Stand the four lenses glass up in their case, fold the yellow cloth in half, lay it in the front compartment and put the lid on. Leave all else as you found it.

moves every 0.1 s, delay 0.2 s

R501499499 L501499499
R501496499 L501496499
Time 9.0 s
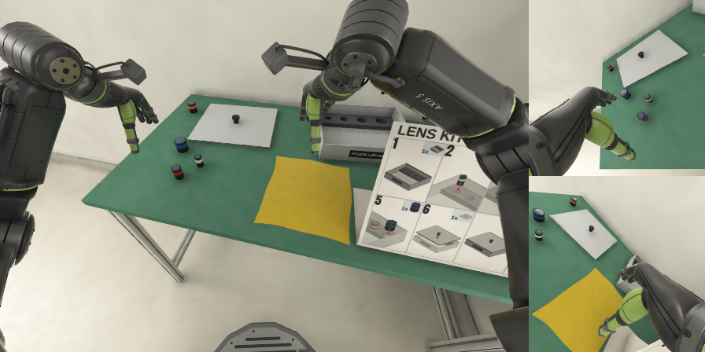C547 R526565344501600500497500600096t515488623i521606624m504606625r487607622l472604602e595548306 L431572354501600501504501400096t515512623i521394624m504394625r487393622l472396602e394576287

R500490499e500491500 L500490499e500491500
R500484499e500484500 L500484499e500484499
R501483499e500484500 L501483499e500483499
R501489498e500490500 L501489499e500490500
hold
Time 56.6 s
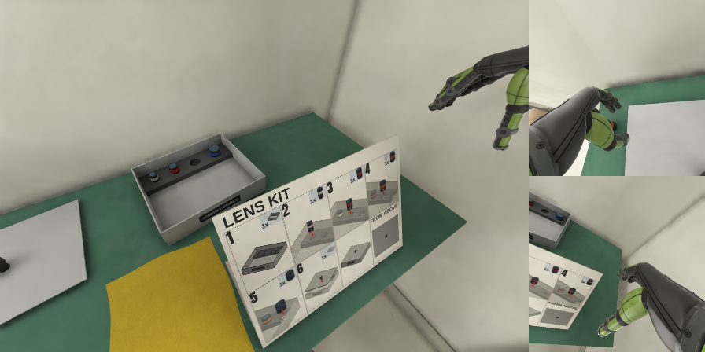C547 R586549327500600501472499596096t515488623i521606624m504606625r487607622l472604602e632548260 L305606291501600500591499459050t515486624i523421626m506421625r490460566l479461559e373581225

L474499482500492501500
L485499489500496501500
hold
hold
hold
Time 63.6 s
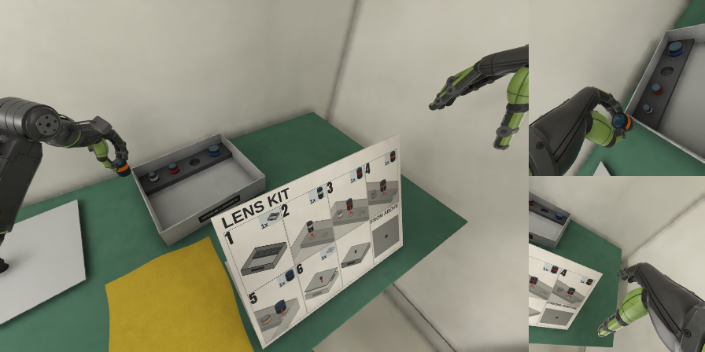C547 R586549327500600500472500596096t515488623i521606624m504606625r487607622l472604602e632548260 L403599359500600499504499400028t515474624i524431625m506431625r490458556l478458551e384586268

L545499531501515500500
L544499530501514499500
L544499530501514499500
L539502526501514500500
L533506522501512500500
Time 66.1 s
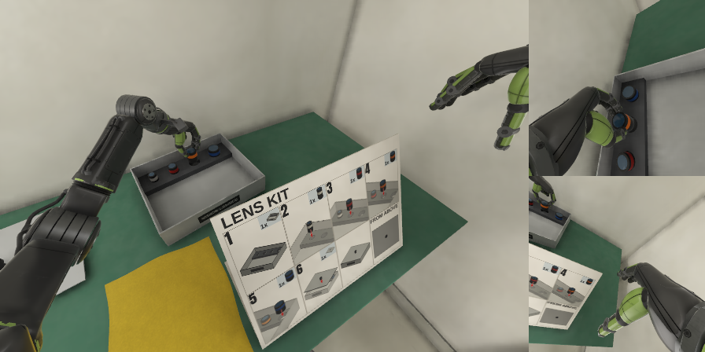C547 R586549326500600500472500596096t515488623i521606624m504606625r487607622l472604602e631548259 L440612385499600500462500407028t515474624i524432625m506431625r490458556l478458551e410588294

L499505499
L499504499
L499504499
L499505499
L499506499
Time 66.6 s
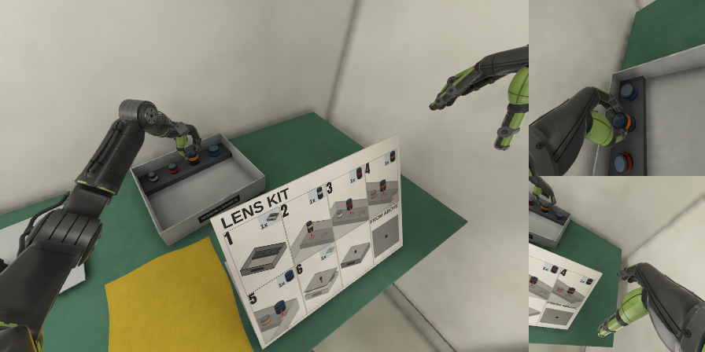C547 R586549326500600500472500596096t515488623i521606624m504606625r487607622l472604602e631548260 L440614385499600500462500407028t515474624i524432625m506431625r490458556l478458551e411589294

L499505499
L499504499
L499504499
L499504499
L499505499
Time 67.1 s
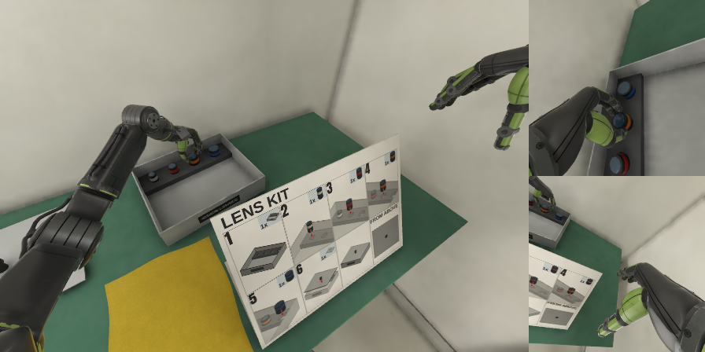C547 R586549326500600500472500596096t515488623i521606624m504606625r487607622l472604602e631548260 L440618385499600500462500407028t515474624i524432625m506431625r490458556l478458551e411590293

L499506499
hold
hold
L499499500500500500500
hold
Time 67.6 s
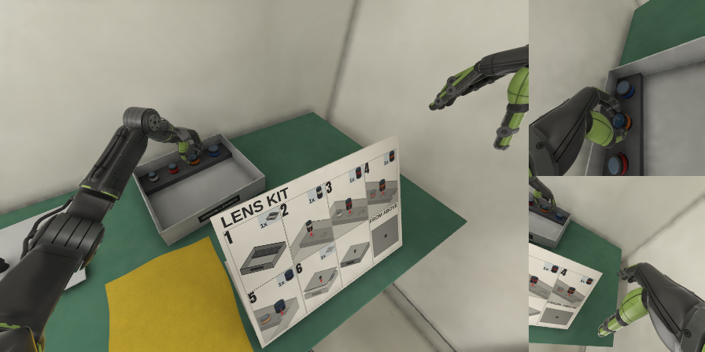C547 R586549327500600500472499596096t515488623i521606624m504606625r487607622l472604602e631548260 L440619386499600501462500407028t515475624i524432625m506432624r490458556l478458551e411590294

hold
Lt501480494i498510497m501507498
hold
hold
R486496505 Lt500490498i499505499m500504499
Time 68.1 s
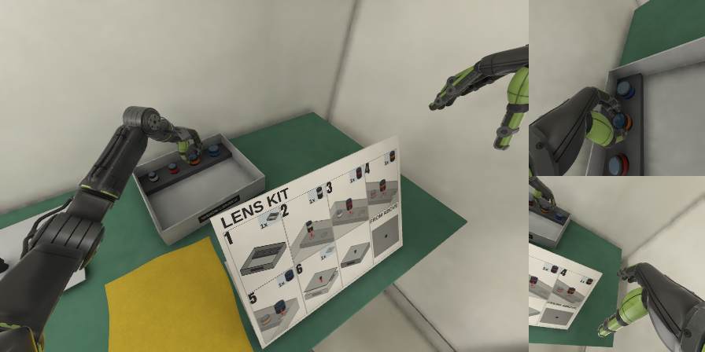C547 R586549327500600500472500596096t515488623i521606624m504606625r487607622l472604602e631548260 L440618385499600500462500407028t515475624i524432625m507432625r490458556l478458551e411590293

R471493513500501501500 L499499499t500501500i501500500m499500500
R461491519 L498498499t500502500i500498500m499498500
R457490520499501501500 L498495499t500504500i500496500m499496500
R455490520 L499484499t500506500i499493500m500493500r500501502l500501501
R455489520500501501500 L500472498t500506500i500494500r500503503l501503503
